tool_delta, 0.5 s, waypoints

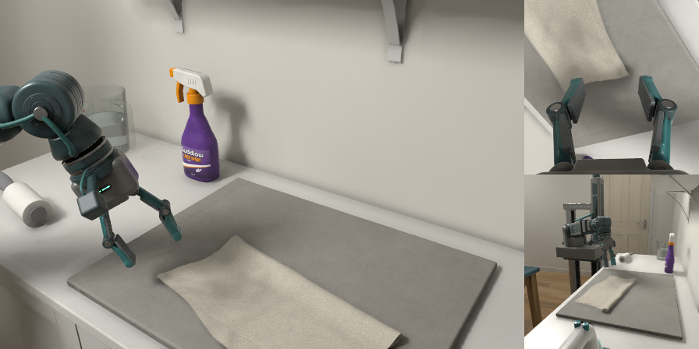R -164 395 583, 42 91 1, -88 41 -23, 61. Camera 473, -1 45 89, 100 3 0

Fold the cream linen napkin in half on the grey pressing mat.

R503481458500500500535
